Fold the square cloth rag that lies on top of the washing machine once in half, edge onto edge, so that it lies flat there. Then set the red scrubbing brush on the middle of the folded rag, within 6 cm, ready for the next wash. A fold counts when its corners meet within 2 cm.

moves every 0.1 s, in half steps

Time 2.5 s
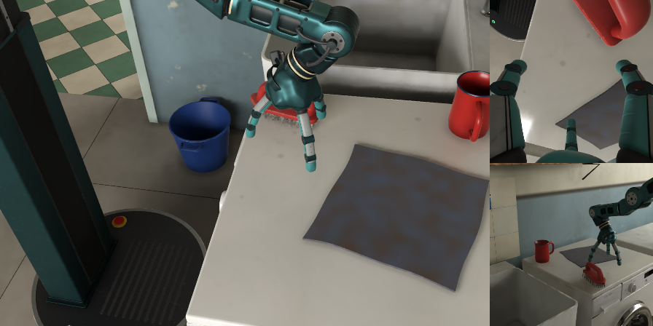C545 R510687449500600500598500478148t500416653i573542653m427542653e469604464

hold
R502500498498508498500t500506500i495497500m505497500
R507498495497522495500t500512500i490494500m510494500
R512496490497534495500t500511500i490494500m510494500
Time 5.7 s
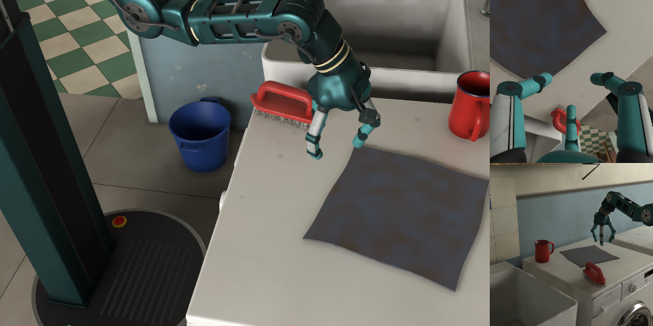C545 R525672429494600501402494517070t500456653i538522653m462522653e453620461

hold
R502500500500502500500
hold
R500500500
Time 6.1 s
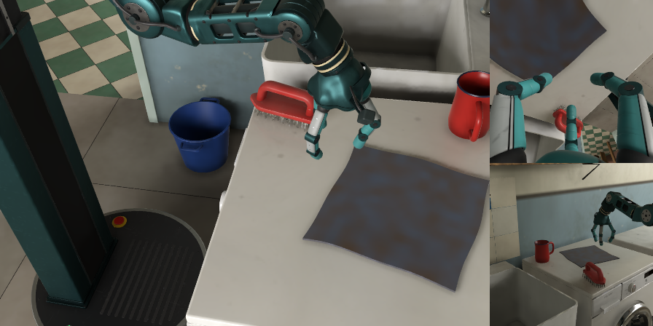C545 R526672429495600501402495519070t500456653i538522653m462522653e453621461

R498506500
R498520500e498520500
R500536500e500538500
R500542500e500546500
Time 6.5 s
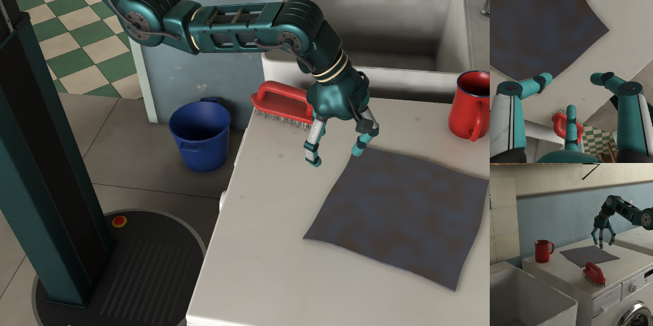C545 R525677429495600501402494519070t500456653i538522653m462522653e452625461

R502536500e500542500
R502526500e500528500
R500510500
hold
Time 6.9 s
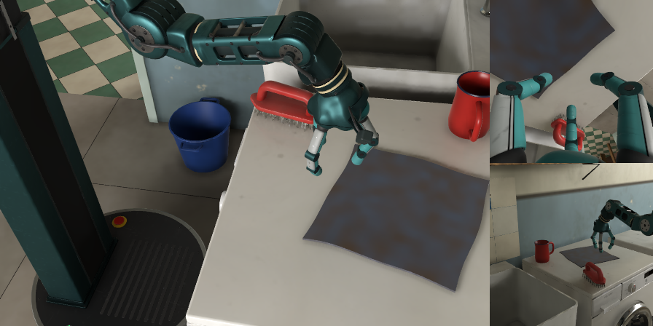C545 R526682429495600501402495519070t500456653i538522653m462522653e453631461

hold
hold
hold
R501528496500498500500
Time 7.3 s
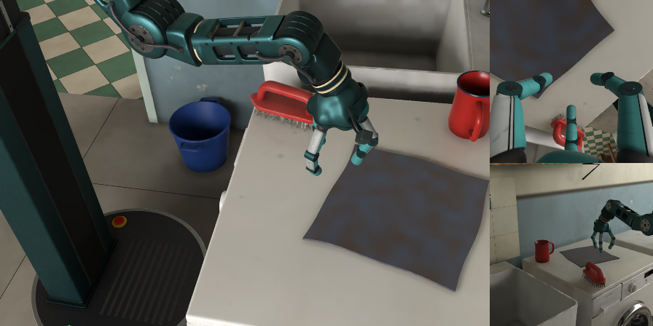C545 R526682429495600501402495518070t500456653i538522653m462522653e452631461

R501554494
R499568494
R501566496
R500554498
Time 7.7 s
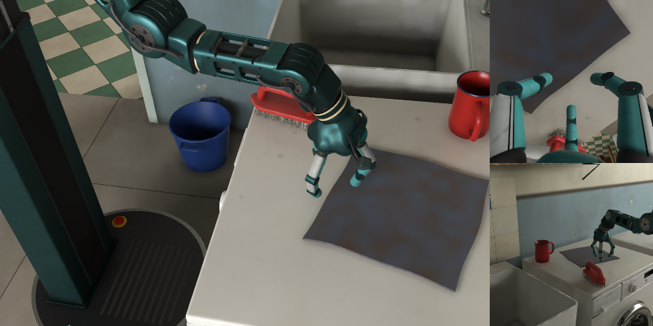C545 R526696428494600501402494518070t500456653i538522653m462522653e453630460

R500538500
R500520500
R500508500
hold
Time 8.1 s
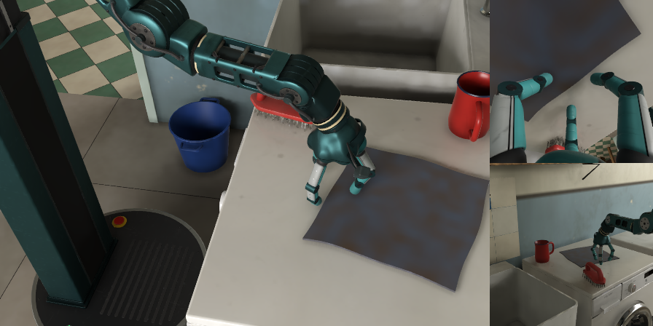C545 R526700428495600501402495518070t500457653i538522653m462522653e454629460

R500502500500498500500
R500502500
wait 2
R500504500
R500506500
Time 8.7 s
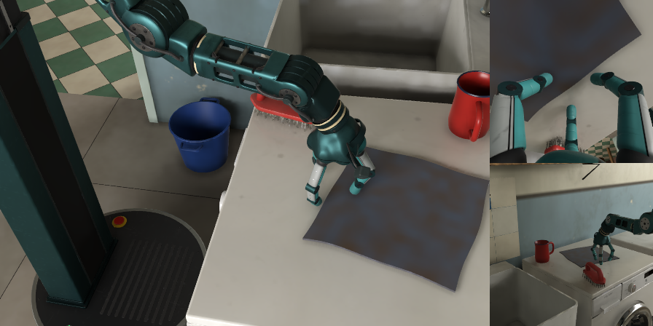C545 R526700428495600501402495517070t500457653i538522653m462522653e453629460

hold
Rt500499500
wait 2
R471506504t500499500
R439506508500502502500
